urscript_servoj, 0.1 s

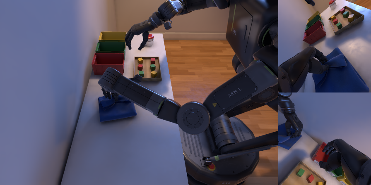R joints 58 49 -55 130 25 -79 58, 504 -157 174, 25 4 -97, 96 15 25, 34, tips 15 22 124, 21 71 125, 4 71 125, -13 72 122, -28 74 109. L joints 61 16 -45 66 70 -73 -50, 591 53 39, 0 0 -100, -21 98 0, 5, tips 15 -37 125, 22 -57 126, 4 -57 126, -13 -49 121, -28 -51 109. Torso joints 167. Camera 489 680 689, 0 -71 -70, -100 0 1
servoj([1.0040, 0.8577, -0.9589, 2.2733, 0.4316, -1.3800, 1.0184]) # right
rq_move(165) # right
set_thumb([0.015, 0.022, 0.124]) # right
set_index([0.021, 0.071, 0.125]) # right
set_middle([0.004, 0.071, 0.125]) # right
set_ring([-0.013, 0.072, 0.122]) # right
set_little([-0.028, 0.074, 0.109]) # right
servoj([1.0601, 0.2835, -0.7850, 1.1553, 1.2214, -1.2664, -0.8686]) # left
rq_move(242) # left
set_thumb([0.015, -0.037, 0.125]) # left
set_index([0.022, -0.057, 0.126]) # left
set_middle([0.004, -0.057, 0.126]) # left
set_ring([-0.013, -0.049, 0.121]) # left
set_little([-0.028, -0.051, 0.109]) # left
set_torso([0.167])

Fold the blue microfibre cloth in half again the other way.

servoj([1.0044, 0.8573, -0.9590, 2.2736, 0.4314, -1.3809, 1.0184]) # right
rq_move(164) # right
servoj([1.0569, 0.3132, -0.7740, 1.1955, 1.2321, -1.2871, -0.8577]) # left
rq_move(255) # left
set_thumb([0.017, -0.055, 0.119]) # left
set_index([0.021, -0.046, 0.122]) # left
set_middle([0.005, -0.050, 0.123]) # left
set_ring([-0.013, -0.048, 0.122]) # left
set_little([-0.028, -0.050, 0.109]) # left
